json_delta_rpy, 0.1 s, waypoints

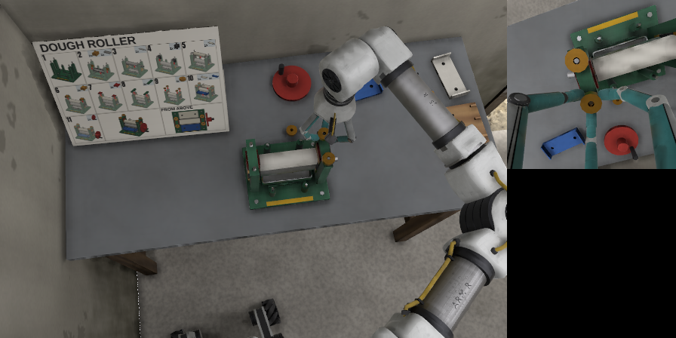R 531 -388 175, 0 0 -100, 84 54 0, 22, tips 0 -18 198, 14 8 199, -17 9 199. Base. Camera 182 -110 1179, 30 -9 -95, -30 -95 0

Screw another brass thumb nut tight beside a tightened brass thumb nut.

{"arm": {"position": {"x": 1.7, "y": 0.0, "z": 2.0}, "rotation": {"roll": -0.1, "pitch": -0.4, "yaw": 3.0}, "grip": 0.05, "thumb": {"thumb_x": 0.0, "thumb_y": -1.0, "thumb_z": 0.0}, "index": {"index_x": 0.0, "index_y": 1.0, "index_z": 0.0}, "middle": {"middle_x": -1.0, "middle_y": 0.0, "middle_z": 0.0}}, "base": {"forward": 0.1, "left": 0.3, "turn_left": 0.0}}
